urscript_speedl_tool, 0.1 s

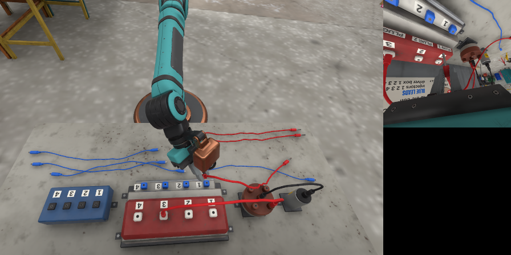R 73 517 204, 50 73 -47, 68 0 73, 13. Base. Camera 720, 6 81 59, 100 -8 0

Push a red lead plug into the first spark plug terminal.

speedl(in_tool([-0.102, -0.042, 0.130, 0.34, -0.83, 0.32]), a=5)
rq_move(255)
set_base([0.000, 0.000, 0.00])
